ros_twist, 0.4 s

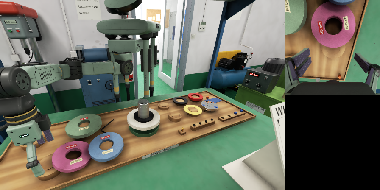R 888 14 68, 0 0 -100, 72 69 0, 120. Base. Camera 1062 393 418, -85 -26 -45, -28 96 -1

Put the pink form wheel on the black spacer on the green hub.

twist: {linear: {x: -0.061, y: 0.021, z: 0.036}, angular: {x: -0.19, y: -0.07, z: 0.48}}
gripper: {position: 0.080}
cmd_vel: {linear: {x: 0.000, y: 0.000}, angular: {z: 0.000}}
